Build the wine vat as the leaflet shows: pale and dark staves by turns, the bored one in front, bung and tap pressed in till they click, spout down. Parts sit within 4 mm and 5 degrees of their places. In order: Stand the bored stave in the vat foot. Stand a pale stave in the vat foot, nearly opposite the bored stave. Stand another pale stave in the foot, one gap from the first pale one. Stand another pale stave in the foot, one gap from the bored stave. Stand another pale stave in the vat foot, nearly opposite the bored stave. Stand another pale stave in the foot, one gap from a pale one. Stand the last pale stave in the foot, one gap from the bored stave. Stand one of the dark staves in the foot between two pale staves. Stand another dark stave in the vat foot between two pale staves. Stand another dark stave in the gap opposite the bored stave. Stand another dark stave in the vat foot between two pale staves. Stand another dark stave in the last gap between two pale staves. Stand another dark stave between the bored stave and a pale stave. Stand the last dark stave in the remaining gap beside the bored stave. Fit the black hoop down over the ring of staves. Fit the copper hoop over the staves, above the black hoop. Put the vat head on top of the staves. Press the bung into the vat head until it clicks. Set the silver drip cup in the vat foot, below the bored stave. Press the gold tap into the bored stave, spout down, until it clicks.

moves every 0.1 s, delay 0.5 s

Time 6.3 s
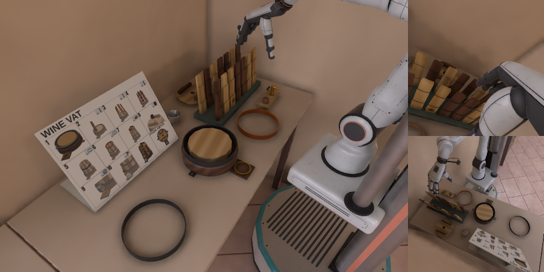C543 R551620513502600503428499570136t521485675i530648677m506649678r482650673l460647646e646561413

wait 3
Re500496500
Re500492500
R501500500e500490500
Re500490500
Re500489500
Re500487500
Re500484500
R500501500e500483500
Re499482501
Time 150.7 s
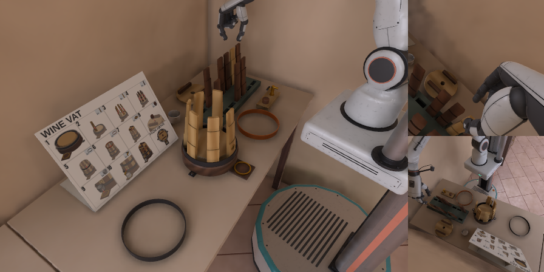C543 R531622546506600499407506535022t521536677i522597678m509562605r486557594l470555585e613515461

R503525497
R502520498t500499500
R502516498
R502511499
R502505499
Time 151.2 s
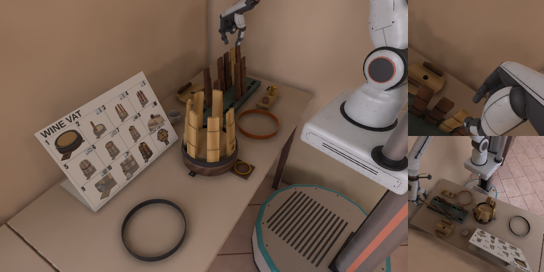C543 R532634556506600498415506552019t522538677i522596678m509562605r486557594l470555585e609519467

hold
hold
hold
hold
hold
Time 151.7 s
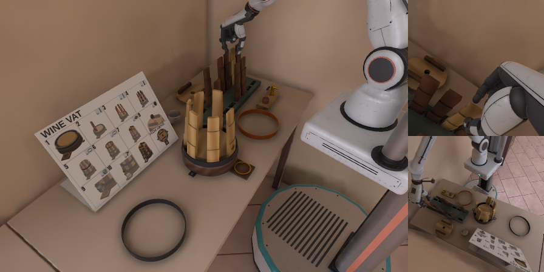C543 R533644555506600499415505552020t521537677i522595678m509561606r486557594l470555585e608521470

R499499499
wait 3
Rt500505500i500496500
hold
Rt500505500i500496500
Rt500504500i500496500
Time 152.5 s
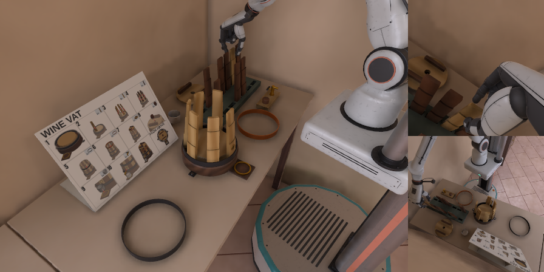C543 R532644555506600500415505552020t521537677i522595678m509561606r486557594l470555585e607522471

Rt500504500i500496500
Rt500504500i500496500
Rt500504500i500495500
Rt500504500i500495500
Rt499504500i500495500
Rt499504500i500495500
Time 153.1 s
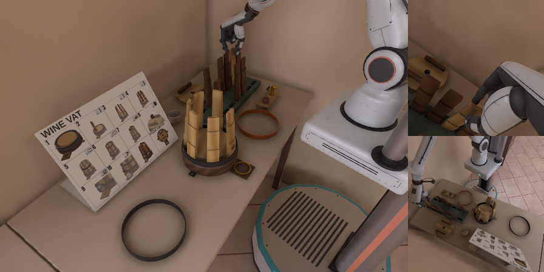C543 R532644555506600499415505552011t522544677i522590678m509561606r486557594l470555585e607522471

Rt500504500i501495500
Rt500505500i501495500
Rt501504499i501496499m500500499r500500499
Rt501509497i501491497m500500496r500500496l500501497
Rt501514494i502486494m500499495l500500496
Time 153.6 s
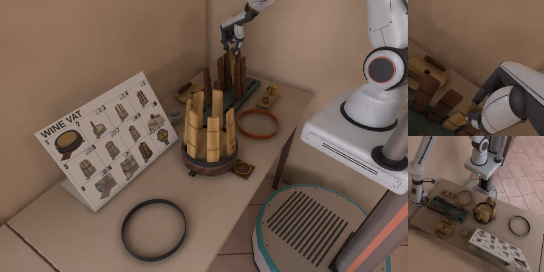C543 R532644555506600499415505552001t521550677i522583678m509561606r486557594l470555585e607522471

Rt501515495m500500495r500500496l501500496
Rt501516495i502485495m500500495r500500496l501501496
R500496499m500500495r500500496
R500492499m500500496r500501496l500501497
R500487499m500500496r500501496l500501497
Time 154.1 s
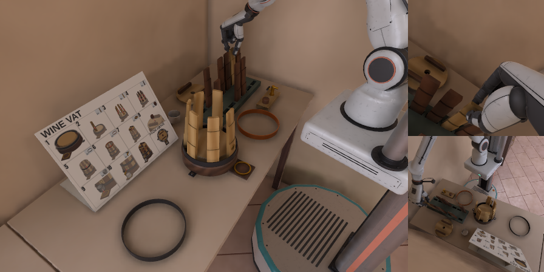C543 R532644555506600500415505552000t521552677i523580678m509562603r486557592l470556583e607522471

R500483499m500500496r500501496l500501497
R502477499m500500496r499501496l500501497
R507474496m500501496r499501497l500501497
R515474492
R525476487501500501500m500501498r500502498l500501498
